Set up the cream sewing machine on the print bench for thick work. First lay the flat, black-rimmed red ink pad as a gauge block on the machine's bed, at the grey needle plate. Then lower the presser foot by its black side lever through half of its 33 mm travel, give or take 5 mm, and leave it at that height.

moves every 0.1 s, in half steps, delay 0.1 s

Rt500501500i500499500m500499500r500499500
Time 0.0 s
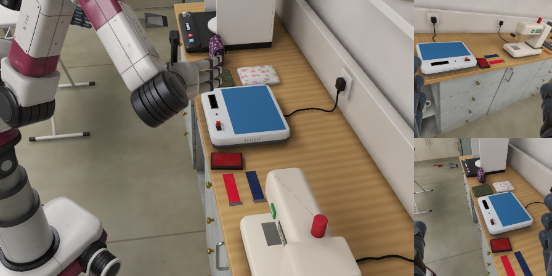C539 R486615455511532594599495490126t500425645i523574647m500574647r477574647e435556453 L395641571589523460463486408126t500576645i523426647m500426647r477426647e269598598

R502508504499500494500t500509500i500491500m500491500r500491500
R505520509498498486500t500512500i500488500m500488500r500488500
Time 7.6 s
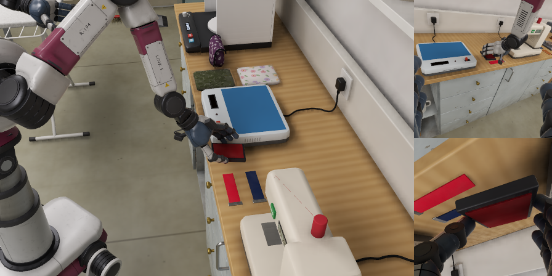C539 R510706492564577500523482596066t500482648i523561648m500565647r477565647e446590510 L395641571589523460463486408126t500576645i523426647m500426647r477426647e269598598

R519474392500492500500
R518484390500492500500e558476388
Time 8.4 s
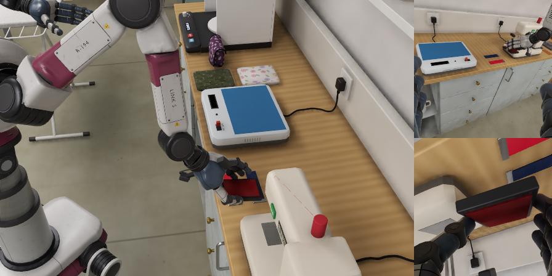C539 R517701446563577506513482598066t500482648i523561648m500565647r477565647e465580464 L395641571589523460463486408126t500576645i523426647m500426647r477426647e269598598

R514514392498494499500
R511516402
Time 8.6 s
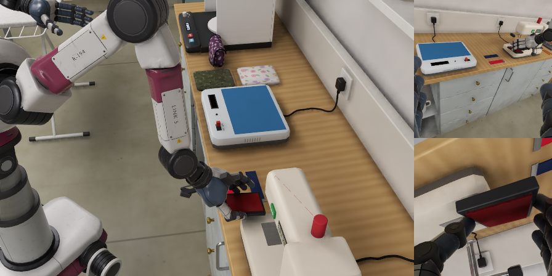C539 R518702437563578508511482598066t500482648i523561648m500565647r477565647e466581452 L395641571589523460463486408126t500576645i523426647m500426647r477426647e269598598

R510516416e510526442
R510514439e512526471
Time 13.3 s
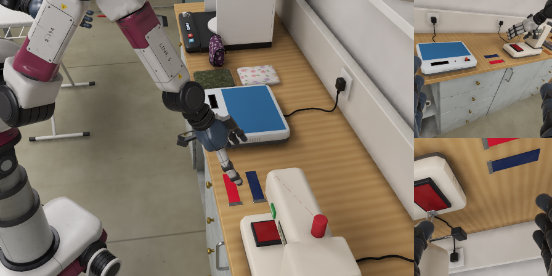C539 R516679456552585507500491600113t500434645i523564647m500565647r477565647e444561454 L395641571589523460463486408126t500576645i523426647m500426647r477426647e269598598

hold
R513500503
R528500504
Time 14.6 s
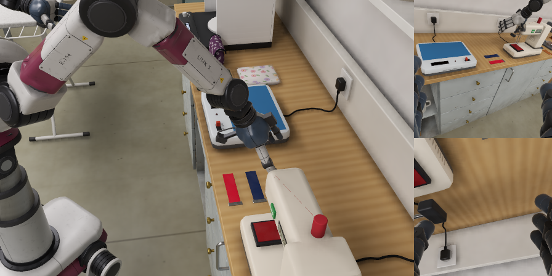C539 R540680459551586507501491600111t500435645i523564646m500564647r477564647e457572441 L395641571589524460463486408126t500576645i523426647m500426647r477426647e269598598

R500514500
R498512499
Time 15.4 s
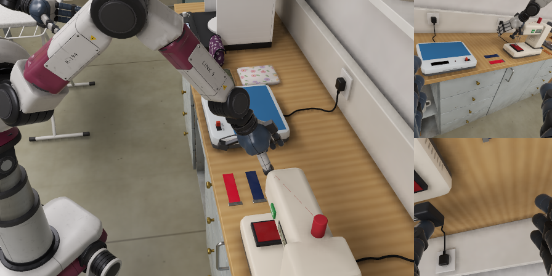C539 R540685459552585507500491600112t500434645i523564646m500564647r477564647e460574445 L395641571589523460463486408126t500576645i523426647m500426647r477426647e269598598

hold
R497486500t500500499
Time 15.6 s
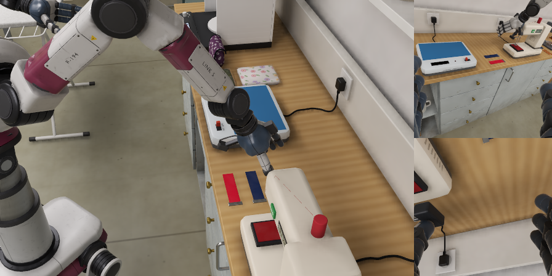C539 R540685459552585507500491600112t500434645i523564646m500564647r477564647e460574446 L395641571589523460463486408126t500576645i523426647m500426647r477426647e269598598

R492468501
R472452503
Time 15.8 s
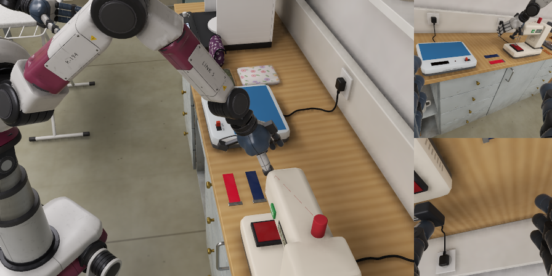C539 R540685459551585507500491600112t500434645i523564646m500564647r477564647e460574445 L395641571589524460463486408126t500576645i523426647m500426647r477426647e269598598

R451448507t500499500
R429454510t500500501
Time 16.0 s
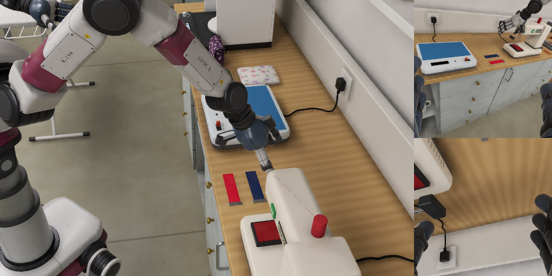C539 R538680459552585508500491600111t500435644i523564646m500564647r477564647e456570443 L395641571589524460463486408126t500576645i523426647m500426647r477426647e269598598

R416462510
R416472510
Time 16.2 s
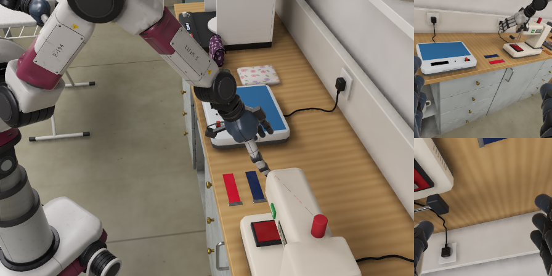C539 R530675460552585508500491600112t500434645i523564646m500564647r477564647e449565445 L395641571589523460463486408126t500576645i523426647m500426647r477426647e269598598

R424480509
R441488507
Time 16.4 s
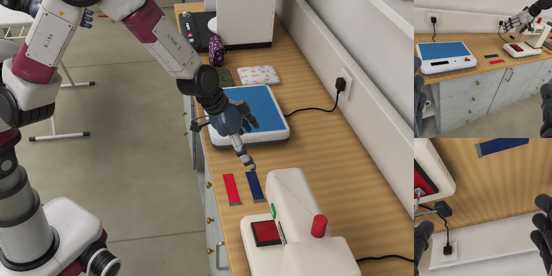C539 R521671461552585508500491600112t500434645i523564646m500564647r477564647e442560449 L395641571589523460463486408126t500576645i523426647m500426647r477426647e269598598

R459492506
R479498504
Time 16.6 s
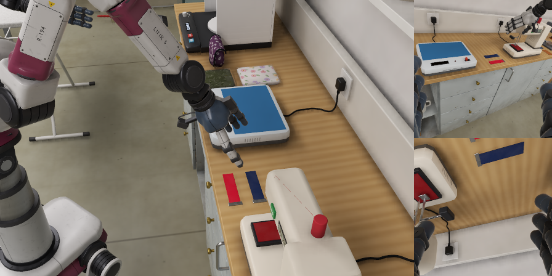C539 R515670462552585508500491600112t500434645i523564646m500564647r477564647e437557452 L395641571589523460463486408126t500576645i523426647m500426647r477426647e269598598

hold
hold
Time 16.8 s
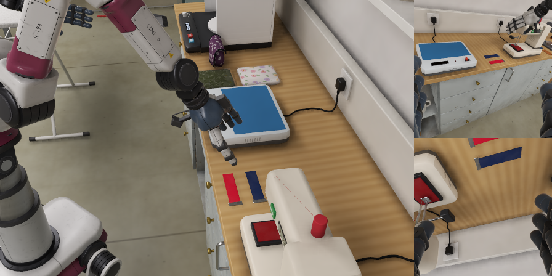C539 R512669463552585507500491600111t500434645i523564646m500564647r477564647e435556453 L395641571589523460463486408126t500576645i523426647m500426647r477426647e269598598

hold
hold
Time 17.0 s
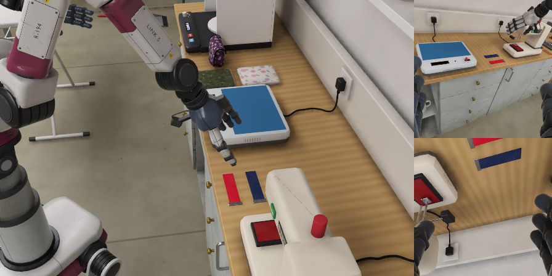C539 R512669463552585508500491600111t500434645i523564646m500564647r477564647e435556453 L395641571589524460463486408126t500576645i523426647m500426647r477426647e269598598

hold
hold
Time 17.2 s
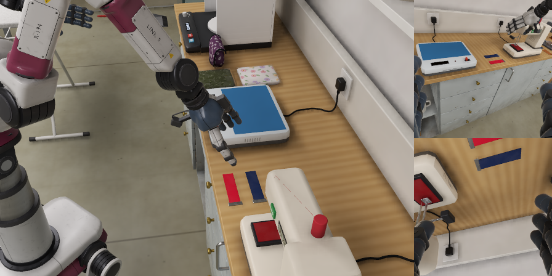C539 R512669463552585508500491600111t500434645i523564646m500564647r477564647e435556453 L395641571589523460463486408126t500576645i523426647m500426647r477426647e269598598

hold
hold
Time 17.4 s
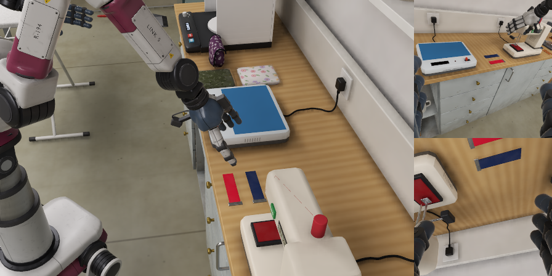C539 R512669463552585508500491600111t500434645i523564646m500564647r477564647e435556453 L395641571589523460463486408126t500576645i523426647m500426647r477426647e269598598

hold
hold
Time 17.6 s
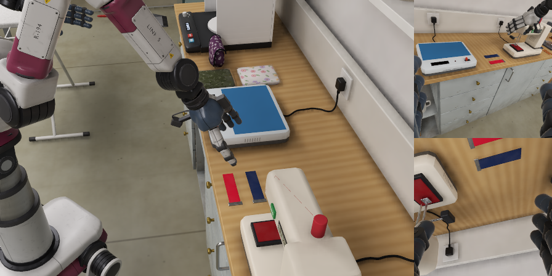C539 R512669463552585508500491600111t500434645i523564646m500564647r477564647e435556453 L395641571589523460463486408126t500576645i523426647m500426647r477426647e269598598

hold
hold
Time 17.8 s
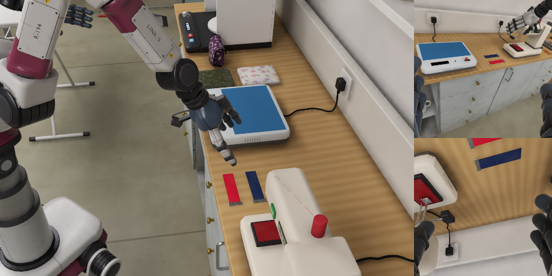C539 R512669463552585508500491600111t500434645i523564646m500564647r477564647e435556453 L395641571589523460463486408126t500576645i523426647m500426647r477426647e269598598

done
